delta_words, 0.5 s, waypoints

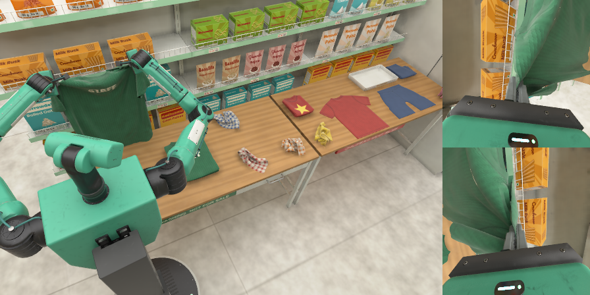R -432 881 1263, -48 57 66, -34 -82 47, 3. L -760 896 1104, -20 59 78, 20 81 -56, 3. Base. Camera 2359, 3 77 63, 100 -4 0

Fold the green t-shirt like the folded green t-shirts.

R right 1 down 5 away 10 cw 1 open 3 L left 11 up 8 away 7 ccw 1 tipleft 3 close 3 B500500500
